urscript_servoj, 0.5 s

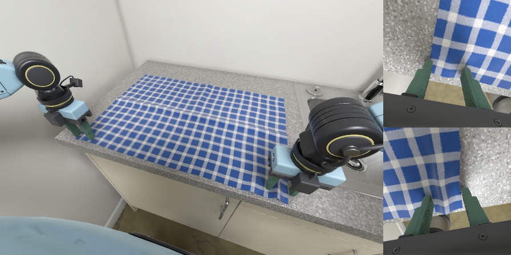R joints 114 35 -123 131 -87 64 -91, 315 -134 20, 1 0 -100, 1 -100 0, 44. L joints 78 92 -85 120 88 -84 29, 310 450 20, -1 -1 -100, 3 -100 1, 44. Torso joints 273. Camera 98 24 395, 66 21 -72, 30 -95 0
servoj([1.9861, 0.6048, -2.1422, 2.2822, -1.5184, 1.1084, -1.5870]) # right
rq_move(153) # right
servoj([1.3617, 1.6128, -1.4774, 2.0904, 1.5330, -1.4699, 0.5050]) # left
rq_move(153) # left
set_torso([0.273])

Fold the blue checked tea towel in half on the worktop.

servoj([2.0313, 0.6243, -2.0994, 2.2865, -1.4433, 1.1490, -1.6183]) # right
servoj([1.3928, 1.6177, -1.4274, 2.0953, 1.5733, -1.5411, 0.5038]) # left
